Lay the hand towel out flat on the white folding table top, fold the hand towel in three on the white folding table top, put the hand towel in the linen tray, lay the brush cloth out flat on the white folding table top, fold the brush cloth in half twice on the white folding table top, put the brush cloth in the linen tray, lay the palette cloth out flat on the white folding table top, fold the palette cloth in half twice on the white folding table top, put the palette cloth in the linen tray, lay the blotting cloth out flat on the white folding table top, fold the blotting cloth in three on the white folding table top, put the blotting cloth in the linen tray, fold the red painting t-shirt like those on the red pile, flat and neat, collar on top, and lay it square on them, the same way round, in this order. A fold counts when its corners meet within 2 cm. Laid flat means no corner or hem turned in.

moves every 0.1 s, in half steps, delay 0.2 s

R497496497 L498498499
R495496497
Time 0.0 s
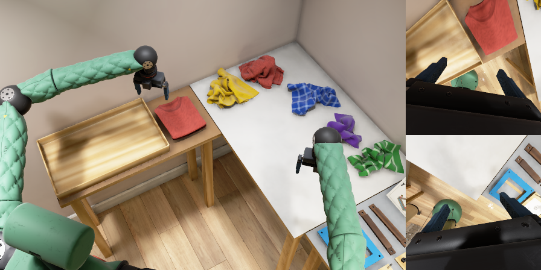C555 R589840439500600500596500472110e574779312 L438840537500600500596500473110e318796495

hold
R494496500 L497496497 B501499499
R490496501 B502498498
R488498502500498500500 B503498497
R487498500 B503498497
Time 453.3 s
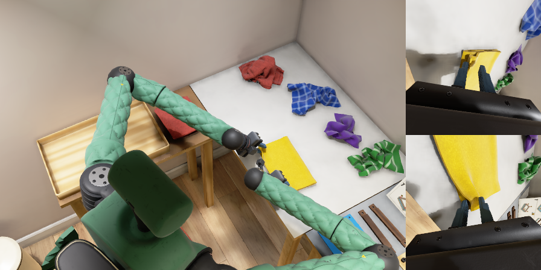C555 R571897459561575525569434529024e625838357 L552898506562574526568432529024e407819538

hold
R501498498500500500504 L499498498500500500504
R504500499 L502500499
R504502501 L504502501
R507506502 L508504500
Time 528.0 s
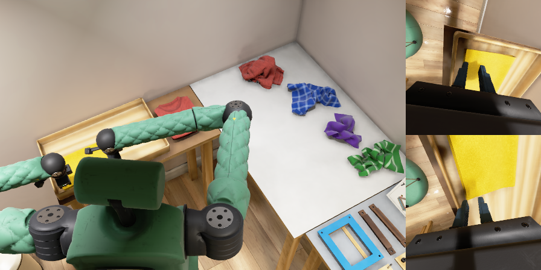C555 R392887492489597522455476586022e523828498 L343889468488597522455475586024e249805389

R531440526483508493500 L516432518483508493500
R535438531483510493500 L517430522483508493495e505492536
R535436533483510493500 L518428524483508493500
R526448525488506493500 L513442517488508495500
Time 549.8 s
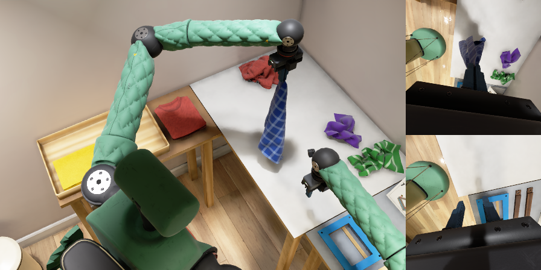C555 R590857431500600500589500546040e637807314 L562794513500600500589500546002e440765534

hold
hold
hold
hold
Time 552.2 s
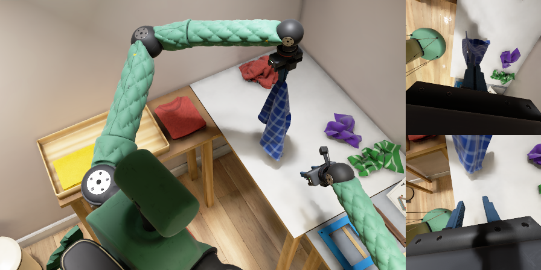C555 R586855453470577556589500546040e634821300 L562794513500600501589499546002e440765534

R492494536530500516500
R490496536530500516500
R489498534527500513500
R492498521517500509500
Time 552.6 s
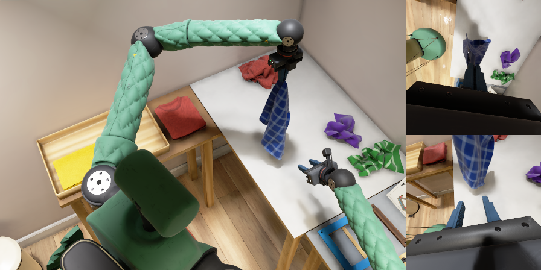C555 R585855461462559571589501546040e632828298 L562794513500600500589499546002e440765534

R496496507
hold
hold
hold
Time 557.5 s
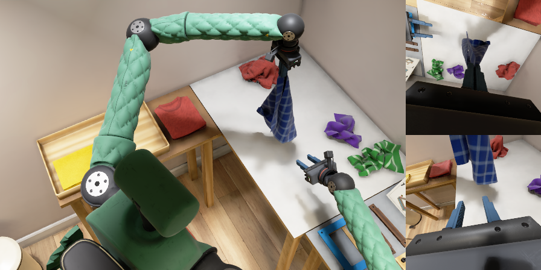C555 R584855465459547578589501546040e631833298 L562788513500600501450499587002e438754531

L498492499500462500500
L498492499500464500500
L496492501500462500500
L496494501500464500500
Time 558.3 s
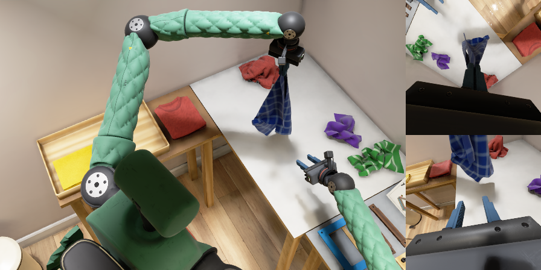C555 R584855465459547578589501546040e631833298 L562787513499600500416499554002e437750530

hold
hold
hold
hold
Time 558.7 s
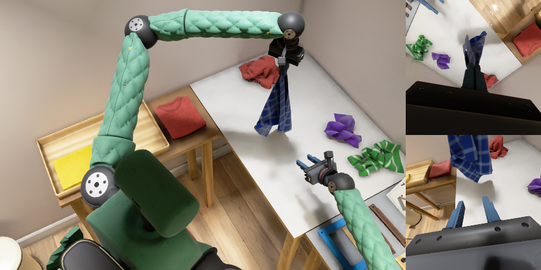C555 R584855465459547578589501546040e631833298 L562787513499600500416500554002e437750530

hold
hold
hold
hold
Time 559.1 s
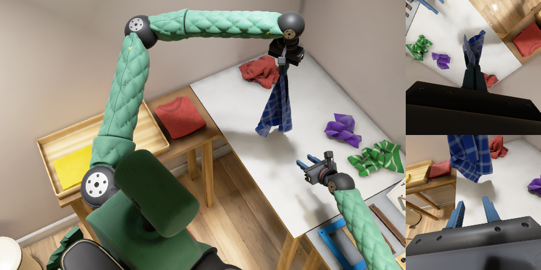C555 R584855465459547578589501546040e631833298 L562787513499600500416500554002e437750530

hold
hold
hold
hold
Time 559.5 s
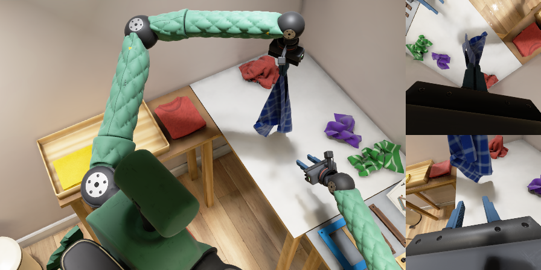C555 R584855465459547578589501546040e631833298 L562787513499600500416500554002e437750530

hold
hold
hold
hold
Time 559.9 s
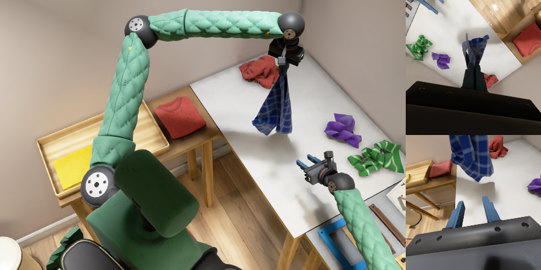C555 R584855465459547578589501546040e631833298 L562787513499600500416500554002e437750530

hold
hold
hold
hold
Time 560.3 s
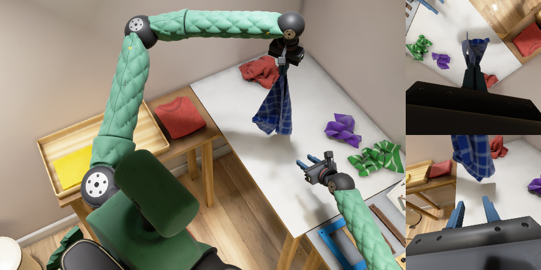C555 R584855465459547578589501546040e631833298 L562787513499600500416500554002e437750530

hold
hold
hold
hold
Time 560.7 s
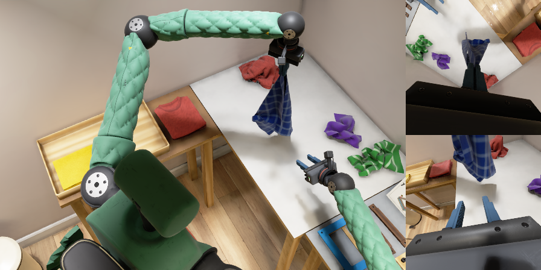C555 R584855465459547578589501546040e631833298 L562787513499600500416500554002e437750530

hold
hold
hold
hold
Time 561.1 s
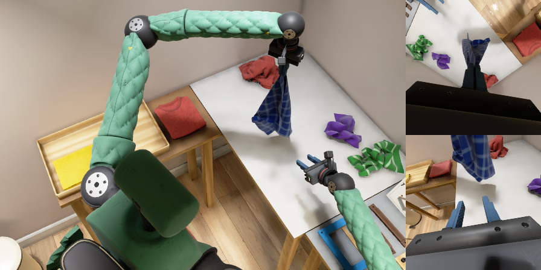C555 R584855465459547578589501546040e631833298 L562787513499600500416500554002e437750530

hold
hold
hold
hold
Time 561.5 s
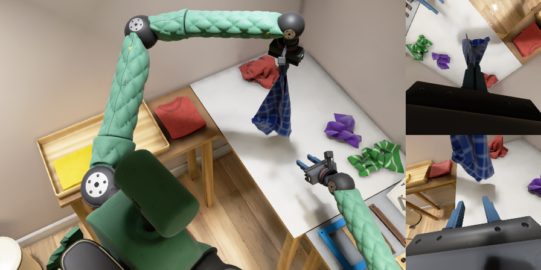C555 R584855465459547578589501546040e631833298 L562787513499600500416500554002e437750530

hold
hold
hold
hold
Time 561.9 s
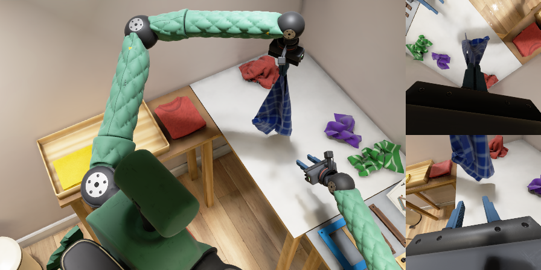C555 R584855465459547578589501546040e631833298 L562787513499600500416500554002e437750530

hold
hold
hold
hold
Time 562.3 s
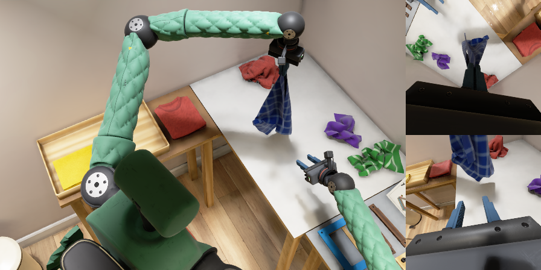C555 R584855465459547578589501546040e631833298 L562787513499600500416500554002e437750530

hold
hold
hold
hold
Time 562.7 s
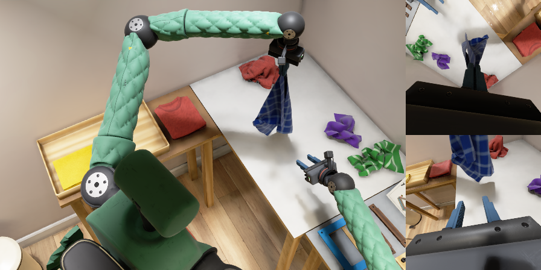C555 R584855465459547578589501546040e631833298 L562787513499600500416500554002e437750530

hold
hold
hold
hold
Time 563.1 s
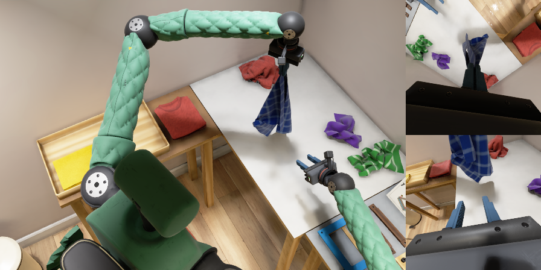C555 R584855465459547578589501546040e631833298 L562787513499600500416500554002e437750530

hold
hold
hold
hold
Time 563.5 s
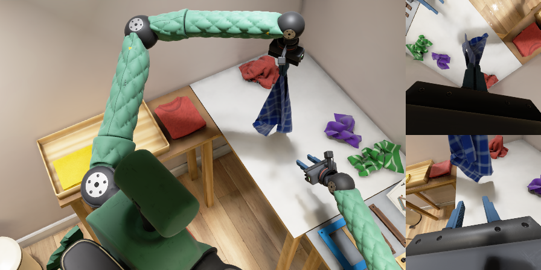C555 R584855465459547578589501546040e631833298 L562787513499600500416500554002e437750530

hold
hold
R486506508506514500500
R475514516513526500504
R466516519515528502500e484560511
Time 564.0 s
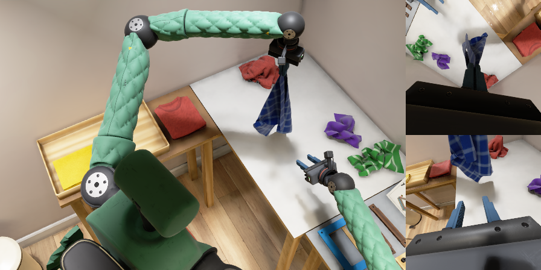C555 R584855465459547578589501546040e631833298 L562787513499600500416500554002e437750530

R465514517515528502500
R465518517516530504497
R468516518518530503500e451618519
R468516518518530503500e447616524
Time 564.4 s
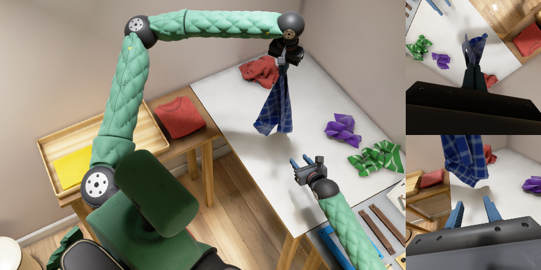C555 R579858469474539588596498529044e628843299 L562787513499600500416500554002e437750530

R468514518517530501500
R466514519515530502500
R469514522515530502500
R472514525515532502500
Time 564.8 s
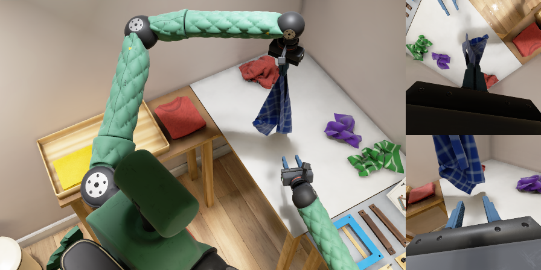C555 R573862472493528596600498508041e616868302 L562787513499600500416500554002e437750530

R475512528515532500504
R479510534514532498500e388610559
R480508537511532497500
R484508543511534495500
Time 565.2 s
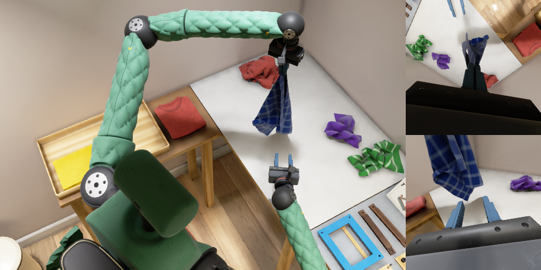C555 R568866477514518597599500486041e595895310 L562787513500600500416500554002e437750530

R487508546511534495497
R485508546509532495500
R483508547509532495500
R485508546511532495500e382544581
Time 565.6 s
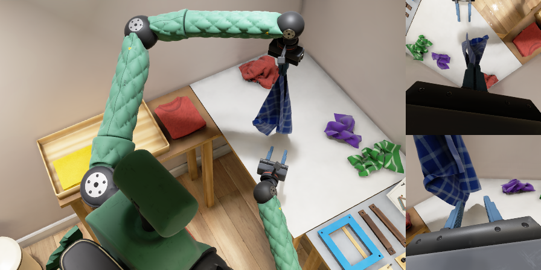C555 R565868486537509593593500463045e571914324 L562787513500600500416500554002e437750530

R486506544509530495500
R490502528505520496500
hold
hold
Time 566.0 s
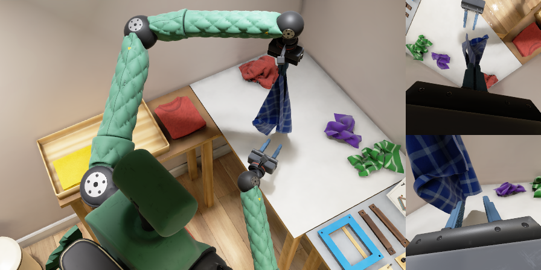C555 R562870496557502582582500443042e547924339 L561787514500600500416500554002e437750530

hold
hold
hold
hold
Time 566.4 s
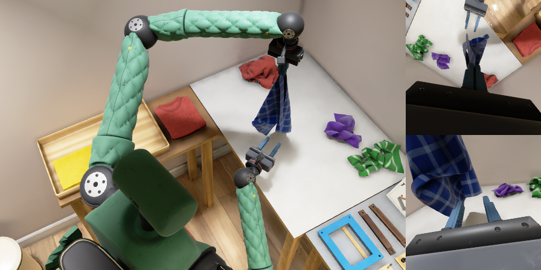C555 R561870497560501580580500440042e543925341 L562787513500600500416500554002e438750530

R501498498
hold
hold
hold
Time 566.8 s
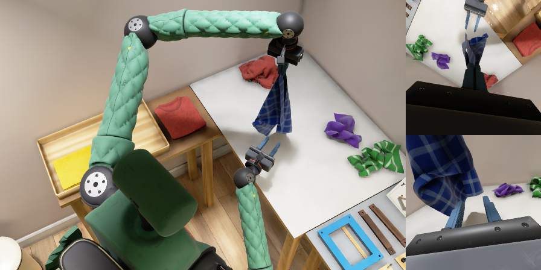C555 R561870497560501580580500440042e543925341 L561787514500600500416500554002e437750530

hold
R499496498
R500496500502502499500
R500496508502512499500
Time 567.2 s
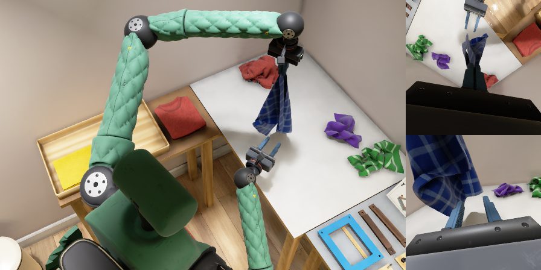C555 R562870497560501580580500440042e543925341 L561787514500600500416500554002e438750530

R501498518500524500503
R499498523500530500500
R499500523500532500500e434500572
R500500521500532500495
